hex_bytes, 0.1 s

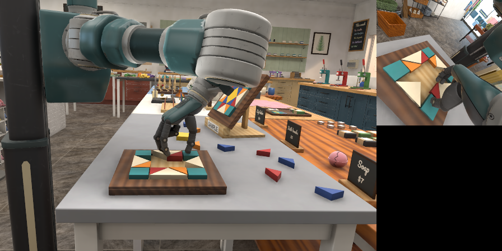R -19 217 671, 0 100 0, -93 0 -36, 44, tips 15 17 124, 24 75 125, 7 76 125, -10 40 64, -22 40 57. Base. Camera 261, 1 22 98, 100 -5 0

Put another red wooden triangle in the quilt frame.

7957AA7A37FD7FF8418CA7FD80D80080080080080080080080080080C800800800800800800
